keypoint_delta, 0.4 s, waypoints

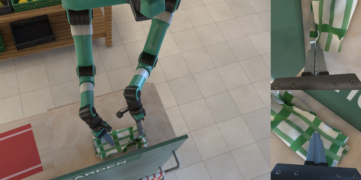R -14 1331 358, 47 81 -35, -60 0 -80, 0. L 126 1276 406, 23 86 -46, -38 51 77, 2. Base. Camera 2488, 7 89 45, 100 -8 0

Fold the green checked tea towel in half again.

R500501500503500504497500497 L508493489484521532517477467 B500500500
